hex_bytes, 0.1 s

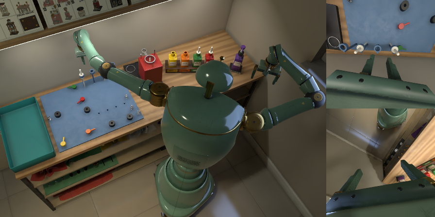R 612 1265 1051, 0 100 0, -95 0 32, 110. L -421 1408 1276, 0 100 0, -96 0 -29, 34. Base. Camera 2451, 3 83 55, 100 -4 0

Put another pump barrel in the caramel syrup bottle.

800800800800800800000800800800800800800B147648897FC
